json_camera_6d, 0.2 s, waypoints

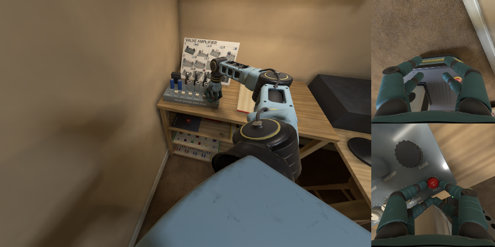R 169 -155 794, 0 64 77, 71 54 -46, 19, tips 18 -18 130, 19 17 131, -19 5 126, -19 -5 126. L -215 866 555, 7 69 72, -60 -55 58, 40, tips 19 28 131, 19 -28 131, -19 -28 131, -19 27 131. Base. Head -47 50. Camera 1398, 0 -64 -77
{"right": {"position": [0.169, -0.155, 0.794], "rotation": [0.708, -0.543, 0.451, 0.706, 0.541, -0.458], "gripper": 0.019, "thumb": [0.018, -0.018, 0.130], "index": [0.019, 0.017, 0.131], "middle": [-0.019, 0.005, 0.126], "ring": [-0.019, -0.005, 0.126]}, "left": {"position": [-0.215, 0.866, 0.555], "rotation": [-0.796, 0.474, -0.375, -0.600, -0.546, 0.584], "gripper": 0.040, "thumb": [0.019, 0.028, 0.131], "index": [0.019, -0.028, 0.131], "middle": [-0.019, -0.028, 0.131], "ring": [-0.019, 0.027, 0.131]}, "base": [0.000, 0.000, 0.000], "head": [-0.822, 0.874]}

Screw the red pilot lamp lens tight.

{"right": {"position": [0.169, -0.154, 0.793], "rotation": [0.707, -0.545, 0.451, 0.708, 0.539, -0.457], "gripper": 0.004, "thumb": [0.018, -0.004, 0.125], "index": [0.019, -0.005, 0.122], "middle": [-0.019, -0.005, 0.121], "ring": [-0.019, 0.005, 0.121]}, "left": {"position": [-0.215, 0.866, 0.555], "rotation": [-0.797, 0.474, -0.375, -0.600, -0.547, 0.584], "gripper": 0.040, "thumb": [0.019, 0.028, 0.131], "index": [0.019, -0.028, 0.132], "middle": [-0.019, -0.028, 0.132], "ring": [-0.019, 0.028, 0.132]}, "base": [0.000, 0.000, 0.000], "head": [-0.822, 0.874]}
